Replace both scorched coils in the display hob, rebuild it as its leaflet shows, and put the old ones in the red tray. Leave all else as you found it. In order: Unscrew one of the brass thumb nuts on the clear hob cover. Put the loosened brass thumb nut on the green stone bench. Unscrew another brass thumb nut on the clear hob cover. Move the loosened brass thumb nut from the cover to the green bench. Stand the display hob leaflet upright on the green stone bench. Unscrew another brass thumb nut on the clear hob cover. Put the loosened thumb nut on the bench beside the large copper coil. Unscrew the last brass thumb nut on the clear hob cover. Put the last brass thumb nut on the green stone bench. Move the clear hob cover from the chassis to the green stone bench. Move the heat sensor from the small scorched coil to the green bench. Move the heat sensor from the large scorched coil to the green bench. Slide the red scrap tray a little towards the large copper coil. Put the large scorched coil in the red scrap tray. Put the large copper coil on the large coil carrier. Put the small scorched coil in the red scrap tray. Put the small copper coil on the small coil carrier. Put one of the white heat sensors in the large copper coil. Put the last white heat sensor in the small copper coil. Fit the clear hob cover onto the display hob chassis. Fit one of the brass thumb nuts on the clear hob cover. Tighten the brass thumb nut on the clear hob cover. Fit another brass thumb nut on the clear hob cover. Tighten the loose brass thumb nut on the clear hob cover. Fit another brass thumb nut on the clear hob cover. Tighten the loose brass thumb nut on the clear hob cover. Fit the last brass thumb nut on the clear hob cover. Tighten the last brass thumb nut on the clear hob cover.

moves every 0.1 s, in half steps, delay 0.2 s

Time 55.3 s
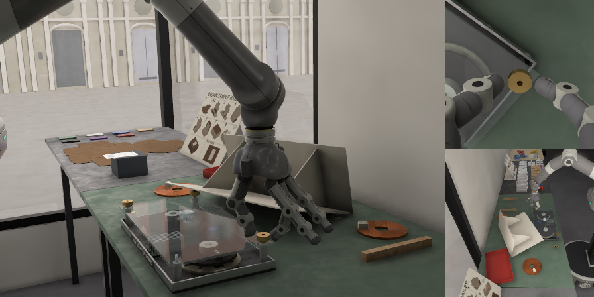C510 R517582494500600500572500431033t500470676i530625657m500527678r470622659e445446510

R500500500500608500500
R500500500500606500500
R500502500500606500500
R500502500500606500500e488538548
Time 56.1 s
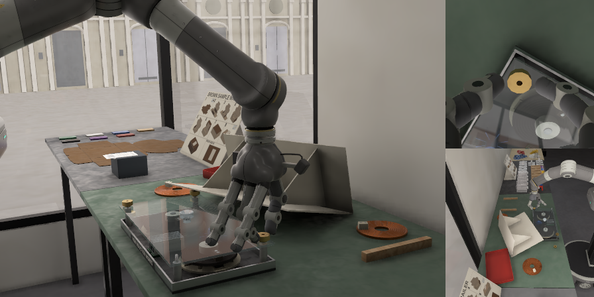C510 R517582494500600500423500436033t500470676i530625657m500527678r470622659e440461529

R500502500500606500500
R497500501500606500500
R498500499500608500500
R500502500500606500500e491554527
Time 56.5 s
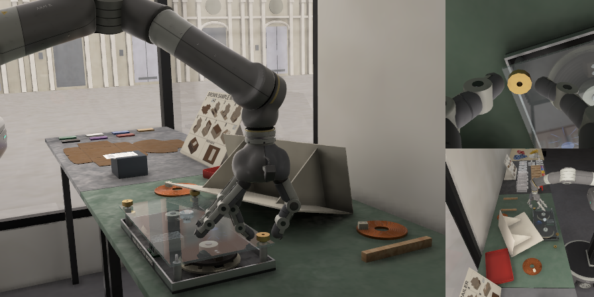C510 R517582494501600500401500515033t500470676i530625657m500527678r470622659e438470536

R501502498500602500500
R500502500500570500500
R498500499500528500500
R500500500
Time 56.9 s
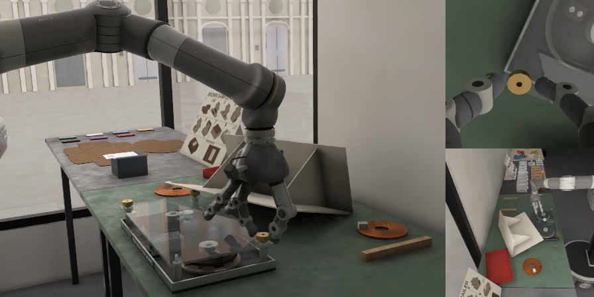C510 R517582494501600500435500576033t500470676i530625657m500527678r470622659e436479541

hold
Rt500503499r500503497
Rt500506499m500496500
Rt500506500
Rt500505500m500496500
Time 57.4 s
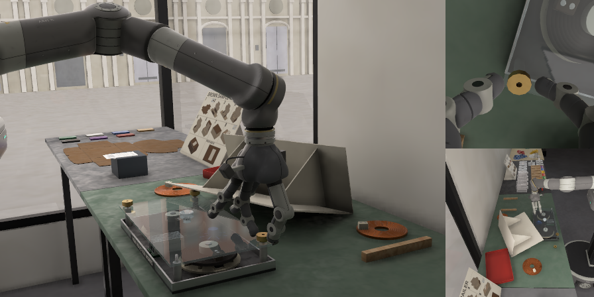C510 R517582494501600500437500578032t500472676i530625657m500527678r470622660e436480541

Rt500499500m500496500
Rt500501499m500499500
Rt500505498i500499501m500494498r500502498
Rt500510497i500495504m500489496r500498501
Rt500512497i500491508m500485495r500495504
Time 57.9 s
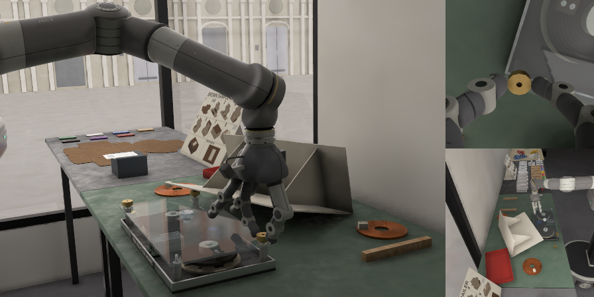C510 R517582494501600500437500578024t500475676i530624657m500522678r470620661e436480541

R500500500500468500500r500493505
R500500500500424500500i500492506r500495504
R500500500500402500500i500492506r500497502
R500500500500396500500i500492506
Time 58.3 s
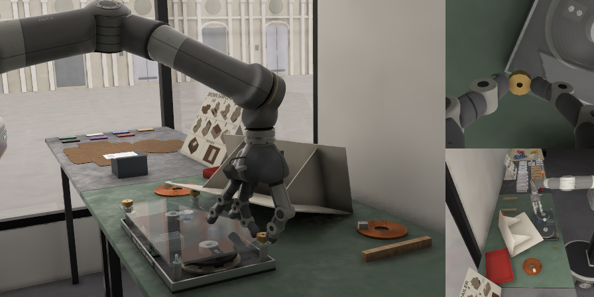C510 R517582494501600500413501549022t500477676i530614666m500522677r470609670e437476540

R498500499499394502500i500492505
R498500499499392502500i500497502r500501499
R497500501500390500500
R497500501500390500500t500511496i500498501e509460469
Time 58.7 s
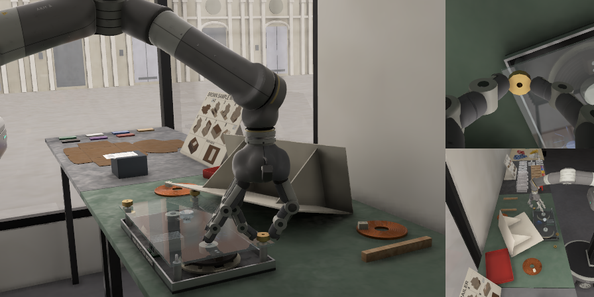C510 R517582494500600500402500479022t500476676i530606671m500522677r470605672e439466533

R498502499500390500500
R498502499500392500500
R498500499500392500500i500497501
R498500499499390502500
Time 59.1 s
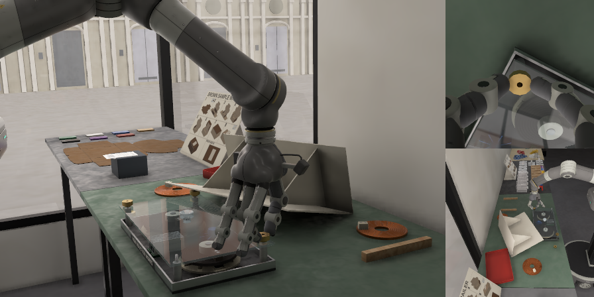C510 R517582494501600500461501408022t500477676i530604672m500522677r470603674e442457525

R498502499499390502500i500496502
R498502499500392500500i500495502e510474461
R496500498500392500500
R498500499500390500500t500510497i500496502
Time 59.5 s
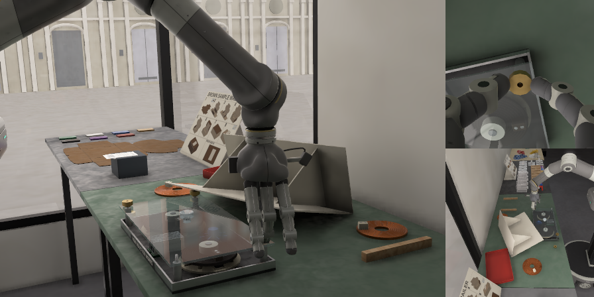C510 R517582494501600500534500406022t500477676i530599674m500522678r470603674e444450516

R498502499500392500500
R499502497500392500500
R499500497499390502500
R499502497499390502500
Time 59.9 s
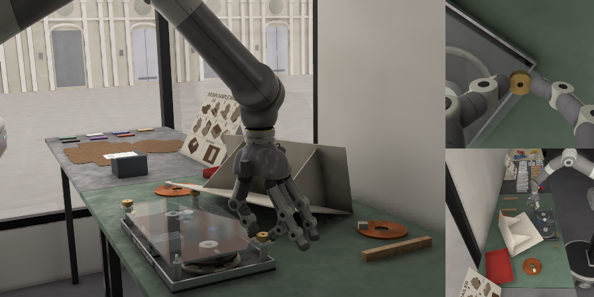C510 R517582494501600500593499464022t500477676i530596676m500522678r470603674e446444505

R498502499500392500500
R498500499500392500500
R501502498500392500500
R501502498500392500500e509496460
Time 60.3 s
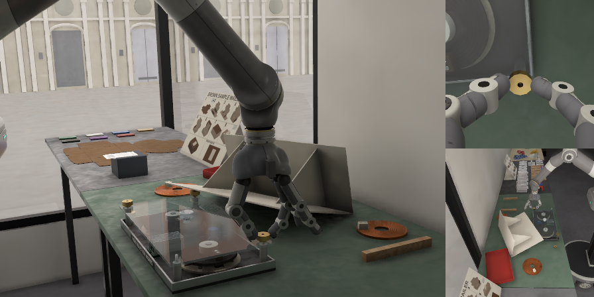C510 R517582494500600500589500546022t500478675i530596676m500523678r470603674e448441495

R500500500500392500500
R500502500500390500500
R500502500500390500500
R500502500500392500500
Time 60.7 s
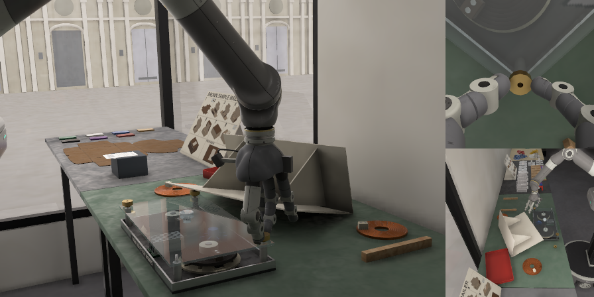C510 R517582494501600500524500597022t500477676i530596676m500523678r470603674e450440485

R500502500500392500500
R500502500500392500500
R499502502500392500500
R499502502500392500500e506508470
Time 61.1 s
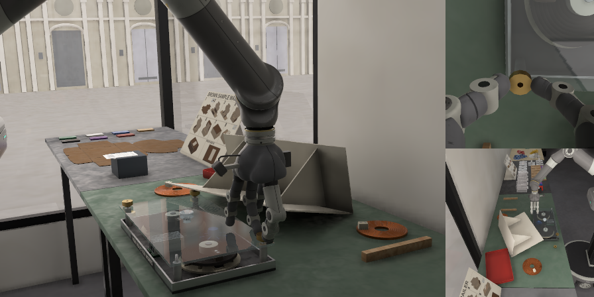C510 R517582494501600500443500582022t500477676i530596676m500522678r470603674e451441475

R499502502500416500500
R499502502500460500500
hold
hold
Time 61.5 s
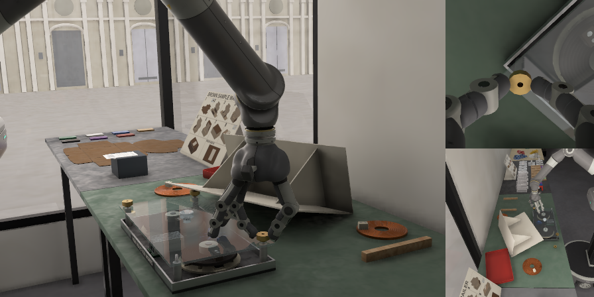C510 R517582494501600500406501535022t500477676i530596676m500522678r470603674e452442470

R497502501499504502500t500507498i500499500m500488496r500504498
R497502501499508502500t500502499m500496499r500502499
R497502501500518500500t500499500i500501500m500501500r500499500
R498500499500532500500t500498500i500501500m500502500r500498501
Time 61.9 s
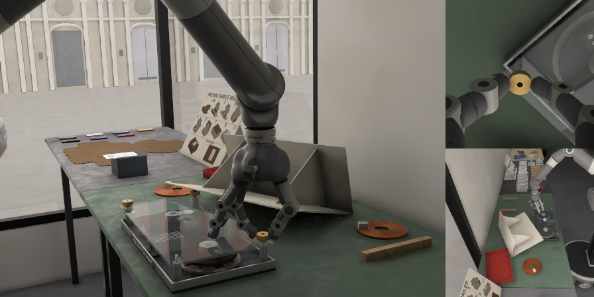C510 R517582494500600500407500537022t500476676i530594676m500522678r470605672e452442470

R500500500500558500500t500497500m500504500
R500500500500582500500r500497502
R500500500500600500500t500497500i500505497m500502500r500502499
R500500500500610500500i500516491r500513491
